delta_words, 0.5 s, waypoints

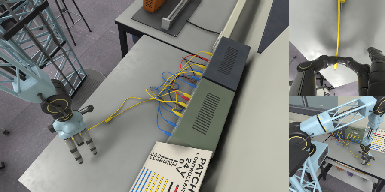R -276 683 151, -5 98 -21, 60 -14 -79, 0, tips 0 -12 159, 30 100 174, 0 8 162, -30 101 174. Camera 712, 2 89 46, 100 -3 0

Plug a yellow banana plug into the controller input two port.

R right 50 up 42 away 41 ccw 10 open 1t500508495i500494503m500487492r500493503
